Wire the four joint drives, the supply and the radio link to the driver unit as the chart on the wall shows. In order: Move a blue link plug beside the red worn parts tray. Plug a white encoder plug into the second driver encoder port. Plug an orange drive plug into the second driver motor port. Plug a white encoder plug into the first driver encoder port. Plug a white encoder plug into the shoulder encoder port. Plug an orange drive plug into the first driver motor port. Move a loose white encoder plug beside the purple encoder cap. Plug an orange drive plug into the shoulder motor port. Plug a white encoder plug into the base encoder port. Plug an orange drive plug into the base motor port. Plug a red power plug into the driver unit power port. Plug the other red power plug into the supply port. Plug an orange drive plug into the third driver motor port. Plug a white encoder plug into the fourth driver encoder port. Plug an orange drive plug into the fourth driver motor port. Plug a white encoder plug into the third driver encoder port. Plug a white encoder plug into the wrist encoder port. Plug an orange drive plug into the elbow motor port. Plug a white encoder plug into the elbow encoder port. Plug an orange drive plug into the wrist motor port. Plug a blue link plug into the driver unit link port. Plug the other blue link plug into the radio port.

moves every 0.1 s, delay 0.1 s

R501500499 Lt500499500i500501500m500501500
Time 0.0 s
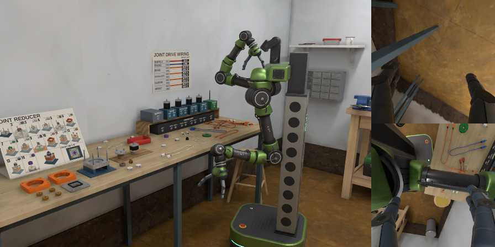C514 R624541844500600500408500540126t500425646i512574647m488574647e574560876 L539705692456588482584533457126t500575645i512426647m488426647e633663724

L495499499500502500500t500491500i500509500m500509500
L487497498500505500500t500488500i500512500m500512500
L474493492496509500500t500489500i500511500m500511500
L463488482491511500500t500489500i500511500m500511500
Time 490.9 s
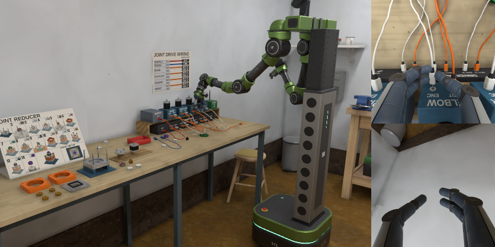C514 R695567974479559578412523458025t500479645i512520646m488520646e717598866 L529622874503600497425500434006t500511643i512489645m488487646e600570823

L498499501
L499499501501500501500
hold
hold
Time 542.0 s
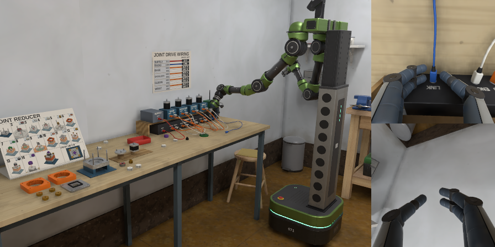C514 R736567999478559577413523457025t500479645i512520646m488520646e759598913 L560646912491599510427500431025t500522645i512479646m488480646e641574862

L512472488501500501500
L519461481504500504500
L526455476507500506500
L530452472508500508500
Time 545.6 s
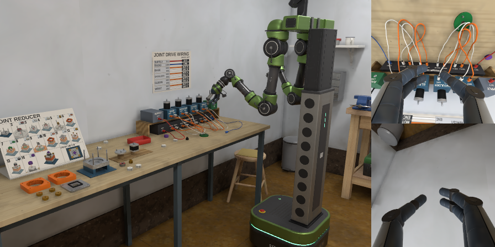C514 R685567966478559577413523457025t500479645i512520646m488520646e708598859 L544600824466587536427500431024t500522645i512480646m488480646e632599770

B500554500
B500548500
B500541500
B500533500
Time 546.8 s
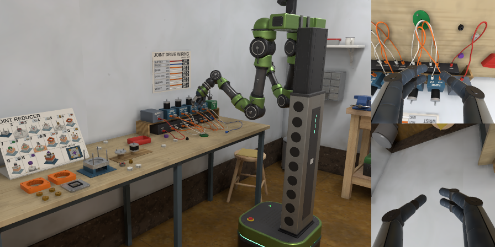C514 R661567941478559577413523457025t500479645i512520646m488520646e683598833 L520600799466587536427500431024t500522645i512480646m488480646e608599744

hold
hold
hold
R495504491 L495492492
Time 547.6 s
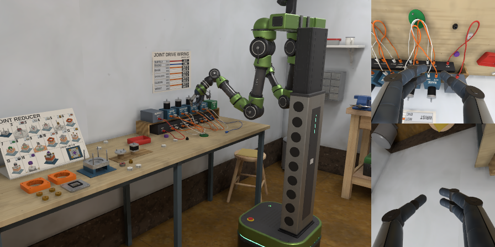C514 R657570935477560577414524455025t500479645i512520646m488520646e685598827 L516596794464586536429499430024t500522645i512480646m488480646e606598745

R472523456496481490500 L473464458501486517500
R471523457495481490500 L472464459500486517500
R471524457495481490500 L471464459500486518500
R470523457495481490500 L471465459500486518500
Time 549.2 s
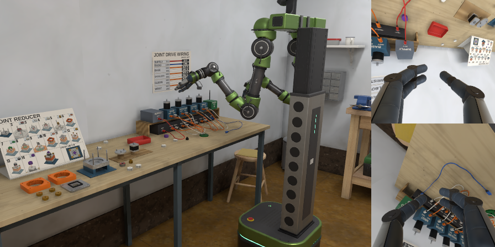C514 R611603871466589529503532405025t500479645i512520646m488520646e704597815 L491567760422560518462476411024t500522645i512480646m488480646e599598745

R469519456495481490500
R469520456495481490500
R469521456495481490500
R469523457495481490500
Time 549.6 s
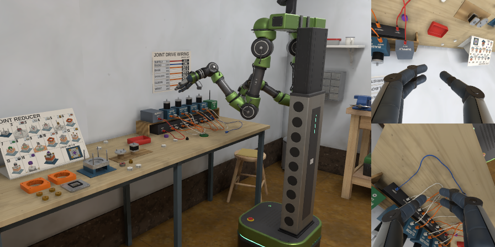C514 R599610855473595516529524407025t500479645i512520646m488520646e697598819 L491567760422560518462476411024t500522645i512480646m488480646e599598745

R470525458494481490500
R471528459494481490500
R472530460495481490500
R473532461495481491500
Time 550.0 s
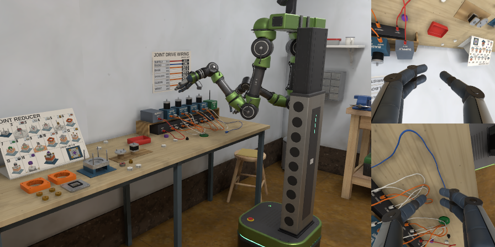C514 R588620839484599505552513416025t500479645i512520646m488520646e687599820 L491567760422560518462476411024t500522645i512480646m488480646e599598745

R474532463495482491500
R478529469496487494500
R484523476498492496500
R491514486
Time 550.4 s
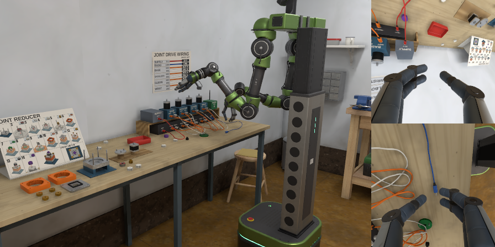C514 R578631825495600497570502429025t500479645i512520646m488520646e677598819 L491567760422560518462477411024t500522645i512480646m488480646e599598745

hold
hold
hold
hold
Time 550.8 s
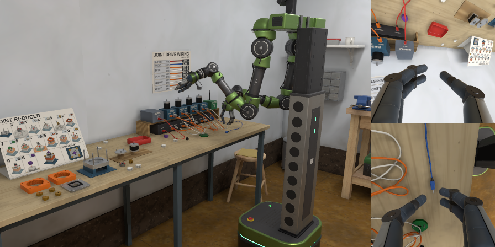C514 R576635822497600497573500431025t500479645i512520646m488520646e675598819 L491567760422560518462477411024t500522645i512480646m488480646e600598745

hold
hold
R502500501
hold
hold
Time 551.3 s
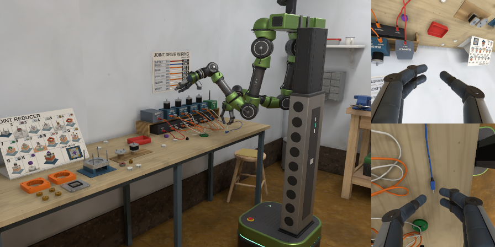C514 R576635822497600497572500431025t500479645i512520646m488520646e675598819 L491567760422560518462477411024t500522645i512480646m488480646e600598745

hold
R503506502499499500500
R504514504499498500500
R505524505
R505529505500497500500
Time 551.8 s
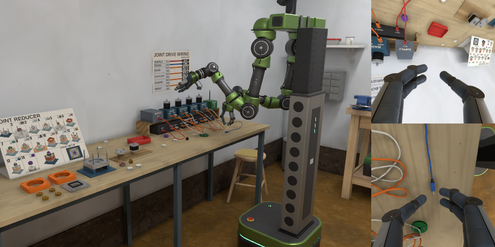C514 R576637823497600496573500432025t500479645i512520646m488520646e676598819 L491567760422560518462477411024t500522645i512480646m488480646e600598745

R505528504
R503523502
R502516501500500501500
R501511500
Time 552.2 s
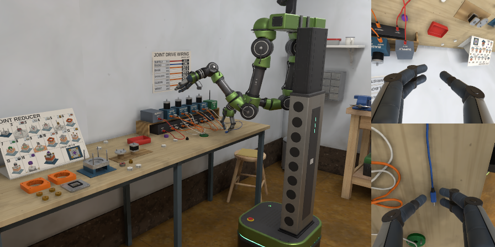C514 R577647824497600496575499434025t500479645i512520646m488520646e678598819 L491567760422560518462477411024t500522645i512480646m488480646e600598745

R501507500
R501504500
hold
hold
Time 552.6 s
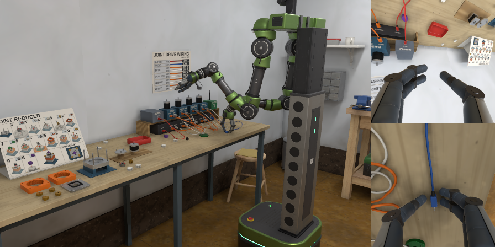C514 R577650824497600496575500434025t500479645i512520646m488520646e679598820 L491567760422560518462477411024t500522645i512480646m488480646e600598745

hold
Rt500505500i500496500m500496500
hold
Rm500496500
Rt500505500i500496500m500496500
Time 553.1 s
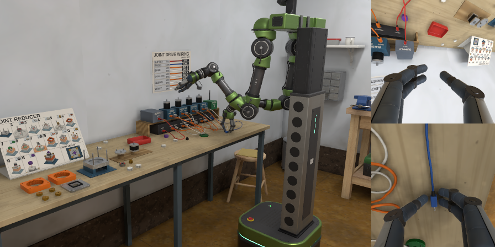C514 R577650824496600496575500434018t500482645i512518646m488517646e679598820 L491567760422560518462477411024t500522645i512480646m488480646e600598745

R502502499t500505500i500496500m500496500
Rm500496500
Rt500505500i500496500m500495500
Rt500502500i500496500m500495500
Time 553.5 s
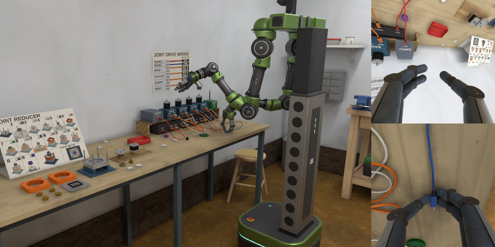C514 R577650824496600496575500434011t500486645i512515646m488514647e679598819 L491567760422560518462477411024t500522645i512480646m488480646e599598745

Rt500499500m500501500
Rt500499500i500496501
Rt500503499i500499500m500497499
Rt500507498i500498499m500493498
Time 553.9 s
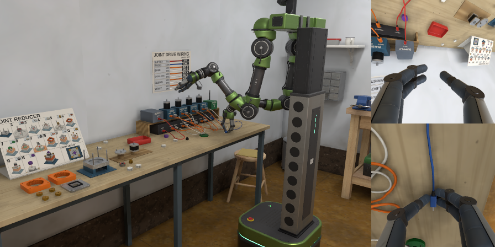C514 R577650824496600496575500434010t500486646i512512646m488514647e679598819 L491567760422560518462477411024t500522645i512480646m488480646e600598745

Rt500510496i500497498m500491497
Ri500496498
hold
hold
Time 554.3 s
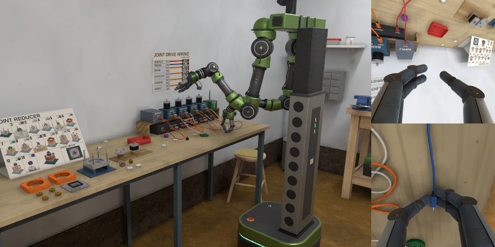C514 R577650824496600496575500434007t500488645i512512646m488512647e679598819 L491567760422560518462477411024t500522645i512480646m488480646e599598745

R502491500t500512495i500493497m500490496
R502479500t500514494i500491497m500488495
R501461500500502501500m500487495
R501449501500506501500i500490496
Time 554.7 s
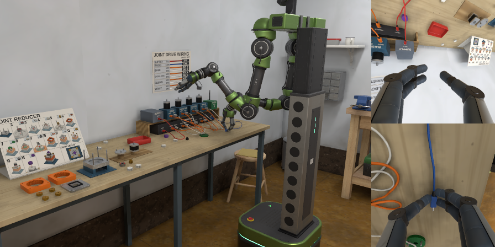C514 R578646824496600496575500434006t500489644i512512646m488512647e679598819 L491567760422560518462477411024t500522645i512480646m488480646e599598745

R501442505499511503500
R501440510498516504500
R502442518498519504500
R503448525498521504500
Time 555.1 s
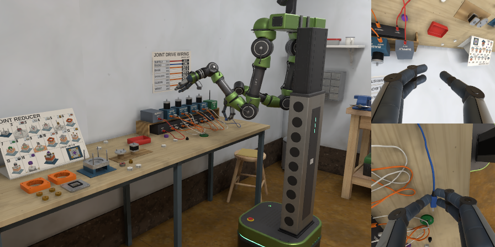C514 R577625827491600495564502423006t500489644i512511646m488512647e676598819 L491567760422560518462477411024t500522645i512480646m488480646e600598745

R503456532499522503500
R503464537499522502500
R502471541499522501500
R503478543498522501500
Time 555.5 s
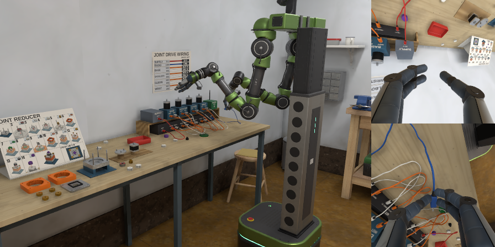C514 R578610838486599496541502409006t500489644i512511646m488512647e670597821 L491567760422560518462477411024t500522645i512480646m488480646e600598745

R503483545499523500500
R504487545499523500500
R504491546499522499500
R505494547499522499500
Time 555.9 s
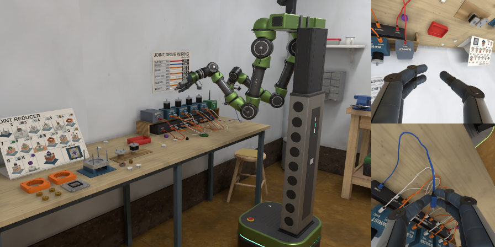C514 R579604855485599498513500401006t500489644i512511646m488512647e663595824 L491567760422560518462477411024t500522645i512480646m488480646e600598745

R505497548499522499500
R506500548499522498500
R506504548499522498500
R506506549499522498500
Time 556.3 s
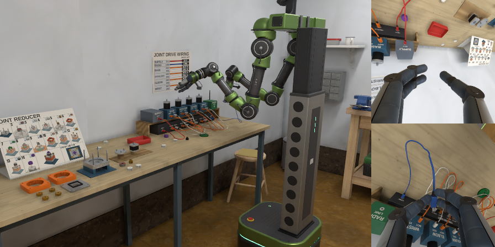C514 R580603872486599500486498401006t500489644i512511646m488512647e657593830 L491567760422560518462477411024t500522645i512480646m488480646e600598745

R506509549499522498500
R504511550500522498500
R501515551500522498500
R498519551499522497500
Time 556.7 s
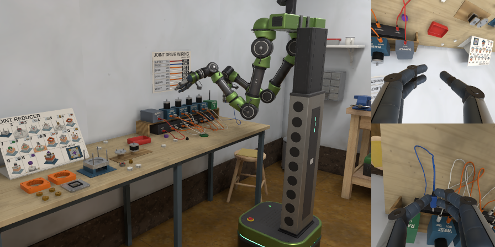C514 R582607890489599502459497409006t500489644i512511646m488512647e651589838 L491567760422560518462477411024t500522645i512480646m488480646e600598745

R491525548498521494500
R486530543498518492500
R483529533499512494500
R484525522
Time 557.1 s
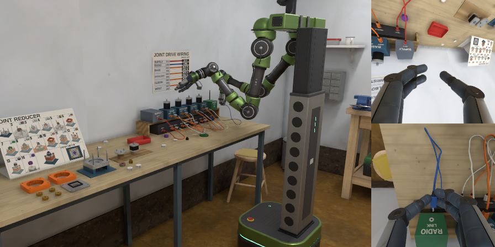C514 R579615906496600501439498421006t500489644i512511646m488512647e642581848 L491567760422560518462477411024t500522645i512480646m488480646e600598745

R490515511
R496506504500500500500
hold
hold
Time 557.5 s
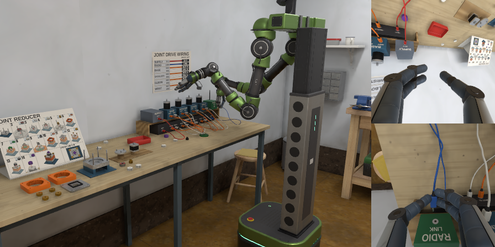C514 R575622912500600500435500424006t500489644i512511646m488512647e637576853 L491567760422560518462477411024t500522645i512480646m488480646e600598745

hold
R499500502501498501500
R496499504501497501500
R493499506501495502500
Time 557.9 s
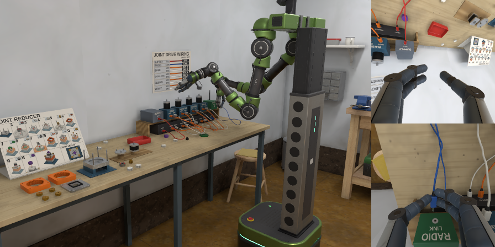C514 R574622913499600501436500423006t500489644i512511646m488512647e637576853 L491567760422560518462477411024t500522645i512480646m488480646e600598745

R491499508501494502500
R492499508502494502500
R493499507502495502500
R495499506
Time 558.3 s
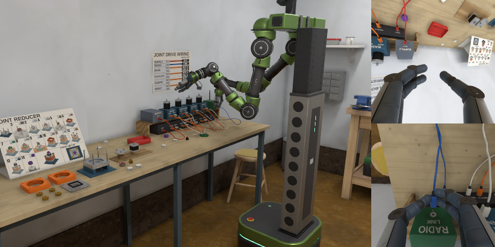C514 R571622915497600502441500419006t500489644i512511646m488512647e635575854 L491567760422560518462477411024t500522645i512480646m488480646e600598745

R496499505
R497499504
R497500503
hold
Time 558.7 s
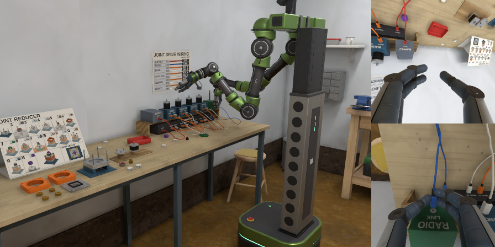C514 R569622917496600503443500418006t500489644i512511646m488512647e634573855 L491567760422560518462477411024t500522645i512480646m488480646e600598745

hold
R500499501
hold
hold
R499499502t500514493
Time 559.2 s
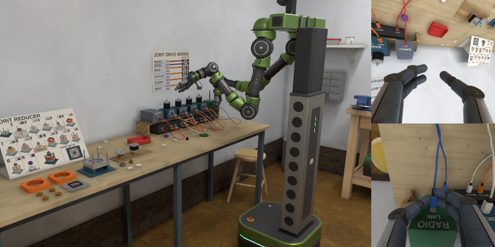C514 R569622917496600503443500418006t500489644i512511646m488512647e634573855 L491567760422560518462477411024t500522645i512480646m488480646e600598745

R497499503
R496499504501499501500t500514494i500490496m500486494
R496498505501500502500
R496498505502500503500
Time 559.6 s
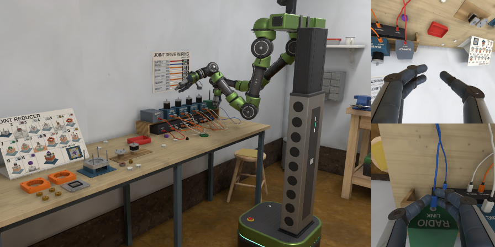C514 R568623918496600503443500418005t500490644i512511646m488513647e633572856 L491567760422560518462477411024t500522645i512480646m488480646e600598745

R494497506502500504500
R493498506
R493497507
R494497507
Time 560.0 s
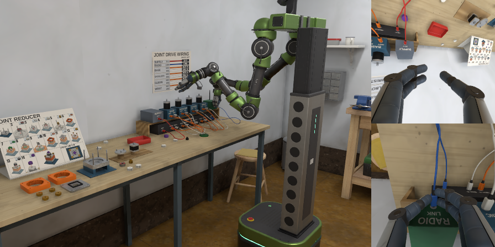C514 R567622919494600504443500418005t500490644i512512646m488513647e633572856 L491567760422559518462477411024t500522645i512480646m488480646e600598745

L500500501
R497498503
R497499503
R499500501
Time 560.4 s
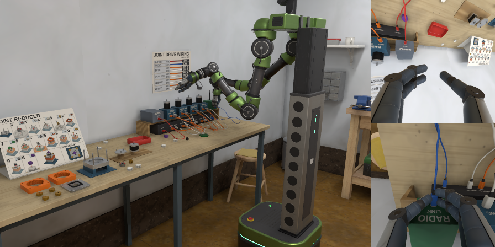C514 R566622920493600504443500418006t500490644i512512646m488513647e633571856 L491567760422560518462477411024t500522645i512480646m488480646e600598745

R501500500
R502500499
R503501498
hold
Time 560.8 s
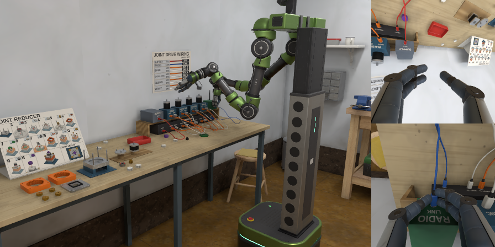C514 R567622919493600504443500418005t500490644i512512646m488513647e633572856 L491567760422560518462477411024t500522645i512480646m488480646e600598745

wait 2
Rt500511495i500491497m500487495
Rt500503498i500498499m500495497
Rt500493501i500506501m500504499
Rt500490501i500508501m500507499
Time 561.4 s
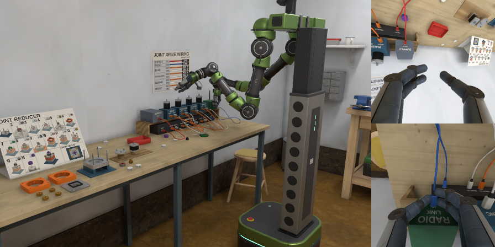C514 R567622919493600505443500418007t500489644i512512646m488513647e634573855 L491567760422560518462477411024t500522645i512480646m488480646e600598745

R502500499t500489502i500509501m500507500
Rt500493501i500505501
Rt500498500i500502500m500502500
hold
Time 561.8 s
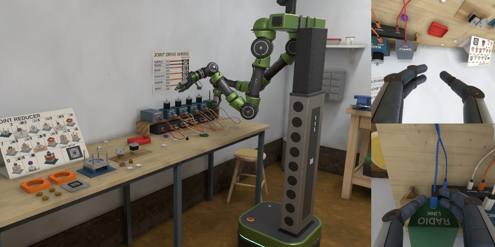C514 R567623919493600505443500418025t500478646i512520647m488520646e634573855 L491567760422560518462477411024t500522645i512480646m488480646e600598745

R504494497
R508484493
R517474485501498502500
R528468474503495505500
R535469463504492507500
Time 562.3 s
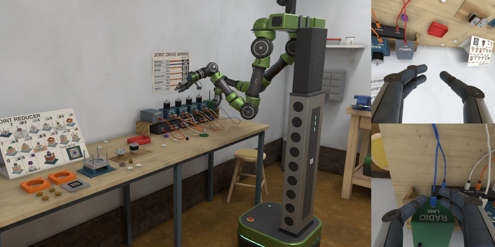C514 R569618917492600505444500417024t500479645i512520647m488520646e637576853 L491567760422560518462477411024t500522645i512480646m488480646e600598745

R536470455504490509500
R532472450504489510500
R527474446504489510500
R523476443504489509500
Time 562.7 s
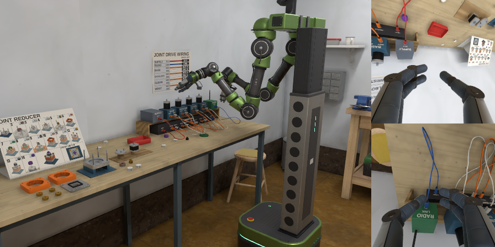C514 R581607902480598509454499411024t500479645i512520647m488520646e652588842 L491567760422560518462477411024t500522645i512480646m488480646e600598745

R519477441504489509500
R518477441504489509500
R517477441504489510500
R515480446503491508500
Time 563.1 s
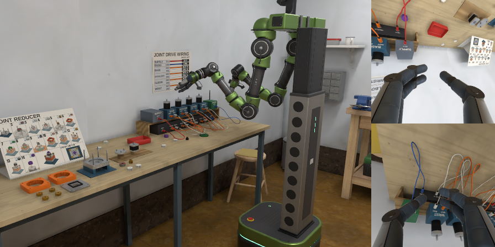C514 R587598881467594511466500406024t500479645i512520647m488520646e665595830 L491567760422560518462477411024t500522645i512480646m488480646e600598745

R513483455502494506500
R508489469
R504494484
R502498495499499500500
